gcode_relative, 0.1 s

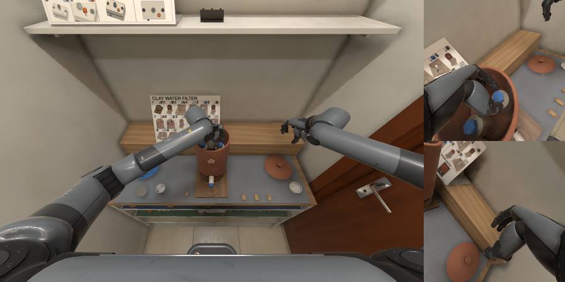R 586 -375 366, 5 -10 -99, 96 27 2, 52, tips 17 12 124, 27 81 125, 6 81 124, -13 41 66. L 570 -37 334, -25 -21 -95, -92 37 16, 17, tips 17 -23 124, 26 -69 125, 6 -44 74, -13 -40 66. Base. Head 0 50. Camera 128 0 876, 64 0 -77, 0 -100 0

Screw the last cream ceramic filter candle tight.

T1 G91 G1 X0.0 Y0.0 Z0.0 A0.0 B0.0 C0.0 S52.4
T2 G91 G1 X-0.8 Y0.3 Z-0.6 A0.0 B0.0 C3.7 S16.8
